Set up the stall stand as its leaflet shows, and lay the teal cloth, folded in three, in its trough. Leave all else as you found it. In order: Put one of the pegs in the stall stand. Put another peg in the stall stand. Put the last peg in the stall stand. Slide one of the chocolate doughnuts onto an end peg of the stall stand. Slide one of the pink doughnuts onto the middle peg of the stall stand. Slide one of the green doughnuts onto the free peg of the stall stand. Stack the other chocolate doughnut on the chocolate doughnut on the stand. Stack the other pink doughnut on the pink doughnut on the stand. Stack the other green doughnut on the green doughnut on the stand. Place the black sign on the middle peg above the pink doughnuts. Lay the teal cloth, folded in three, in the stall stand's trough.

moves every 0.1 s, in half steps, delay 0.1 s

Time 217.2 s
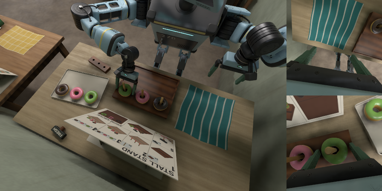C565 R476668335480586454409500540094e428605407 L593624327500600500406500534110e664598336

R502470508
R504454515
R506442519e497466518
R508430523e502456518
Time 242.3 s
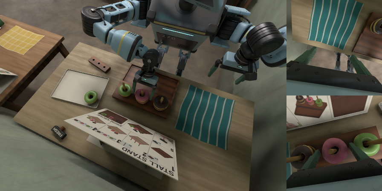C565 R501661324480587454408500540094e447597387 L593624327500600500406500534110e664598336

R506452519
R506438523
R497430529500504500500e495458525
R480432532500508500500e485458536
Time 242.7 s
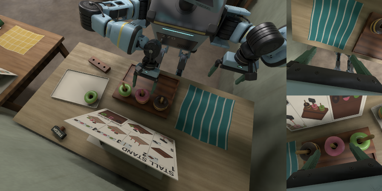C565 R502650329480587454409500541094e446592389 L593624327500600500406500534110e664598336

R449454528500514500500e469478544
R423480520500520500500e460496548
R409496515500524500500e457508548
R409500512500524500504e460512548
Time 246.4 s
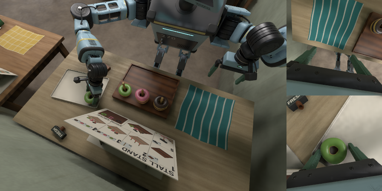C565 R425674328457587475451500587088e424609413 L593624327500600500406500534110e664598336

hold
R500500500500500500497
hold
R500500500500500500497
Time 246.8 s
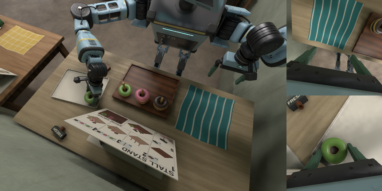C565 R425674328457587475451500587080e424609413 L593624327500600500406500534110e664598336

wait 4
R500486500
R500468500
R498450499e503472502
R501438498
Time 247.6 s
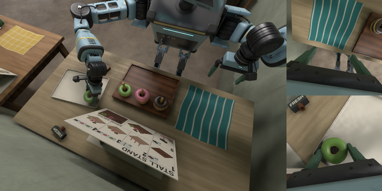C565 R425671328457587475451500587080e424608414 L593624327500600500406500534110e664598336

R509428504502498501500
R518424510502492501500
R532426517500486500500
R546432525500480500500
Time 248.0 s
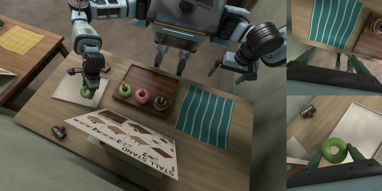C565 R427656329457587475449500586080e425601416 L593624327500600500406500534110e664598336

R557444530500476500500e496472531
R564454530500472500500
R569462526500472500500
R575470518500472500500
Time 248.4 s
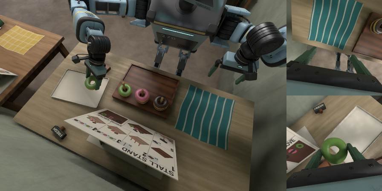C565 R439643335462586467434500575080e424596422 L593624327500600500406500534110e664598336

R582478508501470498500
R587486502501470498500
R588492495500472500500e518480471
R589498491500474500500e519482465
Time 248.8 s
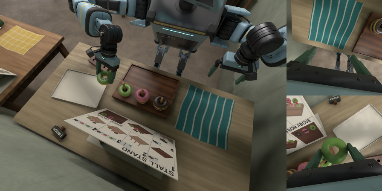C565 R456638337471586459419500559080e425593421 L593624327500600500406500534110e664598336

R582504491500476500500e519486465
R567510491501478498500
R542518495501486498500
R518526498500494500500
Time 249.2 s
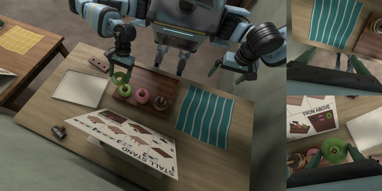C565 R474639335478586455410500543080e429590413 L593624327500600500406500534110e664598336

R503518499
R500506500
hold
hold
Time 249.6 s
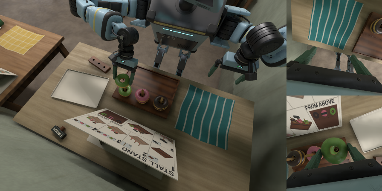C565 R477642335480586454408500540080e429592412 L593624327500600500406500534110e664598336

R500506500
R500514500
R499524502
R499530502
R498534499
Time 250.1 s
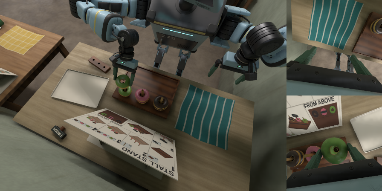C565 R477645335480586454408500540080e429593411 L593624327500600500406500534110e664598336

R499538497
R499538497e499512494
R500538500e498512496
R500534500e499514494
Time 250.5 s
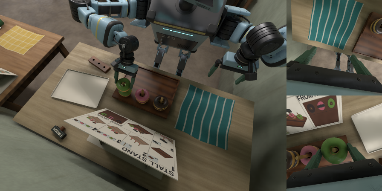C565 R476653335480587454409500540080e429597410 L593624327500600500406500534110e664598336

R500532500e499512494
R500526500
R500518500
hold
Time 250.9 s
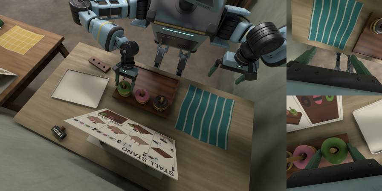C565 R476660335480586454409500540080e428599409 L593624327500600500406500534110e664598336

R499502502
hold
hold
R500500500500500500514
hold
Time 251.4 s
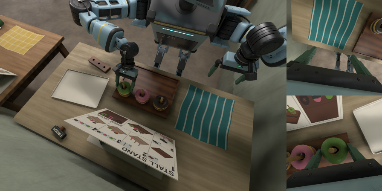C565 R476661335480586454408500540080e428600409 L593624327500600500406500534110e664598336

hold
hold
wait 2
R501486506
R504468512
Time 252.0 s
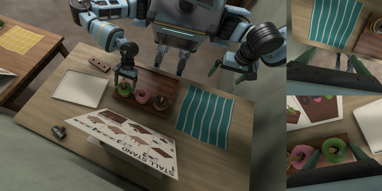C565 R476661335480586454408500540094e428600409 L593624327500600500406500534110e664598336

R508450520
R507438525
R499432529503502499500e498464528
R484432533505506496505
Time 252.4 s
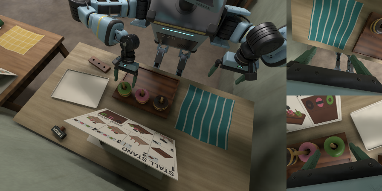C565 R477651339480586454408500540094e428596412 L593624327500600500406500534110e664598336

R456454533509512494500
R429482529513518492500e474524548
R415500528516520491500e473534549
R412506529515520493500
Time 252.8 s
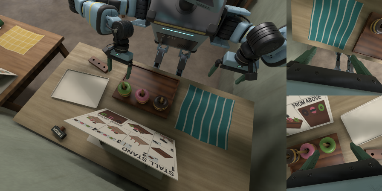C565 R468641346480590461412501548099e424594422 L593624327500600500406500534110e664598336

R413508527513520492500
R416512527514520490504
R416514527514520490500
R414518526512520489500
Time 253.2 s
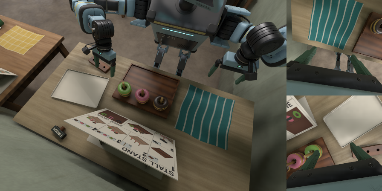C565 R449643352481595474420501561103e420600433 L593624327500600500406500534110e664598336

R415520524510520490500e492518536
R416522527511520491500e494512533
R416520527512520489500e496510527
R417520525512520489500
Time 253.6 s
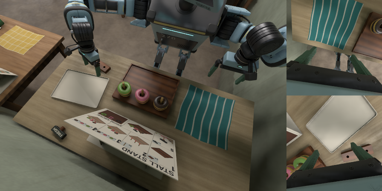C565 R428648359487598487432501573103e418605442 L593624327500600500406500534110e664598336

R424518523510520490500
R435516520508518491500
R450512516507514493500
R465510512505508496500
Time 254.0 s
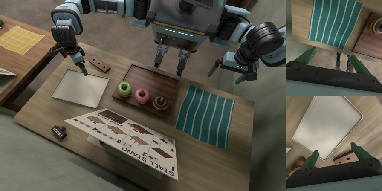C565 R414651363494600494442501581103e418607443 L593624327500600500406500534110e664598336

R481504506503504499500
hold
R500500500
hold
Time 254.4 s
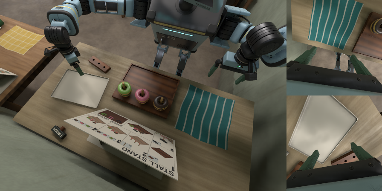C565 R409653365495600497445500584103e417608443 L593624327500600500406500534110e664598336

hold
B502497504
B505492510
B508486517
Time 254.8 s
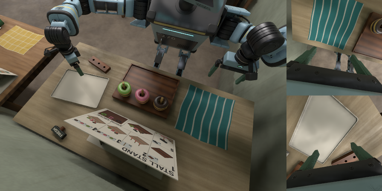C565 R409652363495600497445500583103e417608443 L593624328500600500406499534110e664598337

B511480522
B514475528
B516471533
B518469537
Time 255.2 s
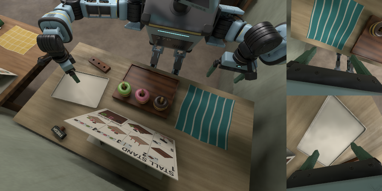C565 R405653350495600497439500579103e408608431 L591624328500600500404500526110e661598342

B520467539
B521466540
B520466540
B519467538
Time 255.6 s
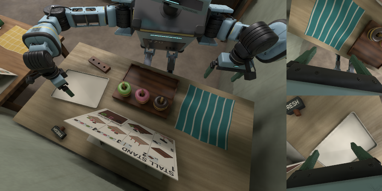C565 R400653327496600496429500571103e394608409 L588624328500600500401500515110e657598350

B518469536
B516473532
R501500498 B514477527
B511481522
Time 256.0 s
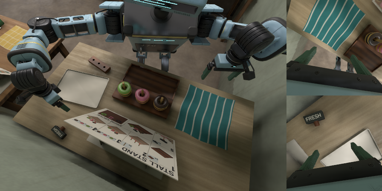C565 R398653308496600496422500563103e384608387 L585624328500600500400500504110e651598358

B507486516
B504492509
hold
hold
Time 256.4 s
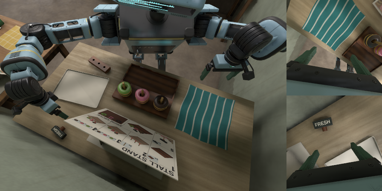C565 R398653300497600496420500560103e380608376 L584624328500600500400500500110e648598361

hold
hold
hold
R497504493
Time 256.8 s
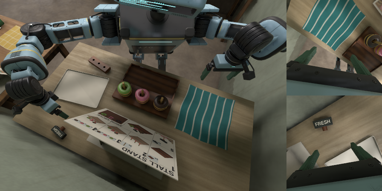C565 R399653300496600496420500560103e380608377 L585624328500600500400500500110e648598361

R494506484
R491510474
R490514466500500500503
R487518459
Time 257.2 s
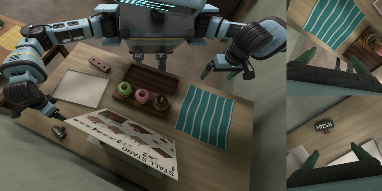C565 R397654296497600496420500560103e381608374 L584624328500600500400500500110e648598361

R487520455
R486520454500500500497
R485518455
R486522461499500502497
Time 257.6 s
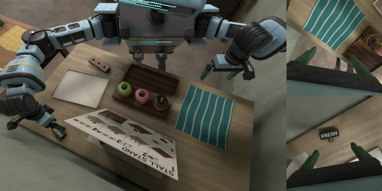C565 R394659286497600496420500560103e385608366 L584624328500600500400500500110e648598361

R488530465
R489534470
R492534480e511506481
R495528489
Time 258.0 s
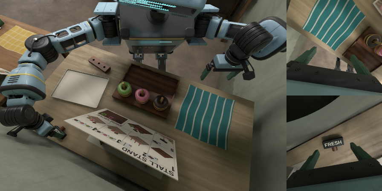C565 R391665279496600496420499560100e390610359 L584624328500600500400500500110e648598361

R499520494
R500512500
R500504500
hold
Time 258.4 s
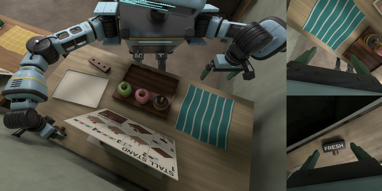C565 R391669278496600496420499560100e390611358 L584624328500600500400500500110e648598361

hold
R500504500
R500508500
R500512500
R500514500
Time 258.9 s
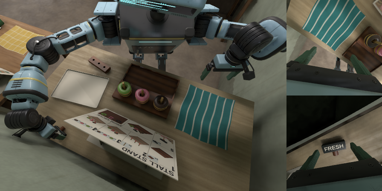C565 R391670278496600496420499560100e390611358 L584624328500600500400500500110e648598361

R500516500
R502518501
R502518501
R500516500
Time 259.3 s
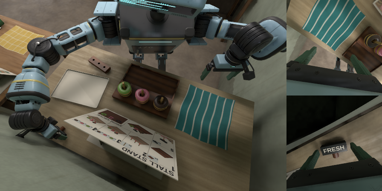C565 R391674278496600496420499560100e390613358 L584624328500600500400500500110e648598361

R498512499
R500506500
hold
R500502500
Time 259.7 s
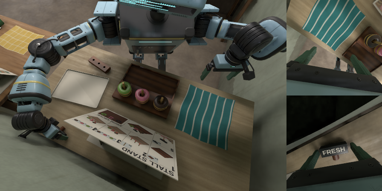C565 R391676278496600496420499560100e390614358 L584624328500600500400500500110e648598361

hold
R500500500
R500500500500500500493
hold
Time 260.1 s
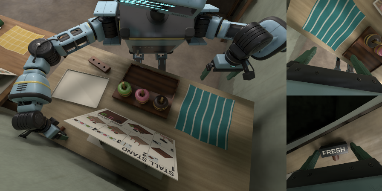C565 R391676278496600496420499560093e390614357 L584624328500600500400500500110e648598361

R500500500500500500493
hold
R500500500500500500493
hold
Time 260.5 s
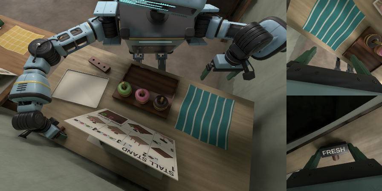C565 R391676278496600496420499560080e390614357 L584624328500600500400500500110e648598361

R500500500500500500493
hold
hold
hold
R501488503
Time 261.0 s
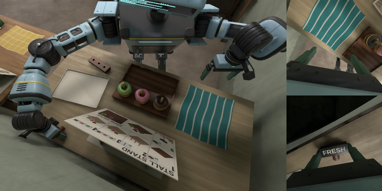C565 R391676278496600496420499560079e390614357 L584624328500600500400500500110e648598361

R502478504
R503466507
R504458508
R506450516496498502500e487476523 Le500500500
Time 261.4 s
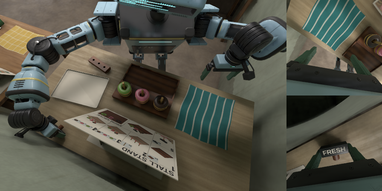C565 R392671279496600495420500560079e390613359 L584624328500600500400500500110e648598361

R507448525492498504500
R510452534491496506500
R513460538489496509500
R513462541486496510500
